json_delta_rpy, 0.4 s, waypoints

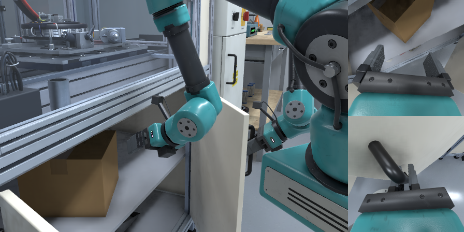R 505 -47 215, 57 58 -59, 72 -70 0, 14. L 536 281 264, 74 33 -59, 15 -93 -33, 94. Camera -223 601 607, 84 -45 -29, -47 -88 0

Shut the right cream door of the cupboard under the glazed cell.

{"right": {"position": {"x": 29.4, "y": 96.0, "z": 0.0}, "rotation": {"roll": -0.1, "pitch": 0.1, "yaw": -4.0}, "grip": 0.00}, "left": {"position": {"x": -53.0, "y": 32.6, "z": 55.4}, "rotation": {"roll": -12.5, "pitch": 2.3, "yaw": -5.8}}}
